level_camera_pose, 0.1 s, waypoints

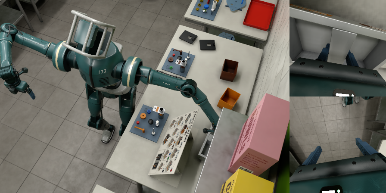R -702 1279 783, 0 100 0, 96 1 -29, 110. L 438 1631 626, 12 99 -7, 48 0 88, 47. Base. Camera 1679, -1 86 51, 100 2 0
R324820446500600500596501471110 L610908406512599493548500588047 B500500500

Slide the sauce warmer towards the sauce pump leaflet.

R323820446500600500596500471110 L610907407513599493547500588038
